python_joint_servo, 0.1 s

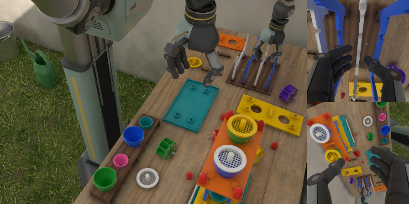R joints 158 45 -131 127 -74 42 -5, 400 -249 475, 0 0 -100, -97 23 0, 53, tips 0 -37 145, 23 34 146, 0 34 146, -23 34 146. L joints 94 51 -124 86 -62 6 -55, 521 395 112, -6 0 -100, 100 -1 -6, 23, tips 0 21 144, 23 -20 147, 0 -20 147, -23 -20 147. Torso joints 770. Base. Camera 553 -768 943, -31 62 -72, 90 43 -1
right.servo_j([2.760, 0.785, -2.288, 2.218, -1.295, 0.738, -0.095])
right.gripper.move(0.053)
right.move_thumb(0.000, -0.037, 0.145)
right.move_index(0.023, 0.034, 0.146)
right.move_middle(0.000, 0.034, 0.146)
right.move_ring(-0.023, 0.034, 0.146)
left.servo_j([1.646, 0.892, -2.172, 1.499, -1.079, 0.111, -0.965])
left.gripper.move(0.023)
left.move_thumb(0.000, 0.021, 0.144)
left.move_index(0.023, -0.020, 0.147)
left.move_middle(0.000, -0.020, 0.147)
left.move_ring(-0.023, -0.020, 0.147)
torso.move(0.770)
base.move(0.000, 0.000, 0.000)

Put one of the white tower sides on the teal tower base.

left.servo_j([1.637, 0.893, -2.174, 1.489, -1.071, 0.111, -0.974])
left.gripper.move(0.024)
left.move_thumb(0.000, 0.022, 0.145)
